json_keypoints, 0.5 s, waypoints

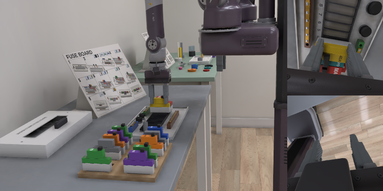R 186 -426 132, 0 1 -100, 0 -100 -1, 58. L 338 20 74, 0 0 -100, 99 15 0, 44. Base. Camera -186 1347 427, 40 -89 -22, -92 -39 -6
{"right": {"points": [185.8, -426.3, 251.5, 186.0, -386.9, 131.7, 185.7, -464.5, 131.3]}, "left": {"points": [338.0, 19.9, 194.3, 369.7, 25.2, 74.3, 306.0, 15.6, 74.3]}, "base": [0.0, 0.0, 0.000]}

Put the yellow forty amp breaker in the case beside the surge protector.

{"right": {"points": [185.5, -425.9, 251.5, 185.7, -386.6, 131.7, 185.4, -464.2, 131.4]}, "left": {"points": [337.1, 19.9, 186.9, 364.1, 24.3, 66.9, 310.3, 16.2, 66.9]}, "base": [0.0, 0.1, 0.000]}
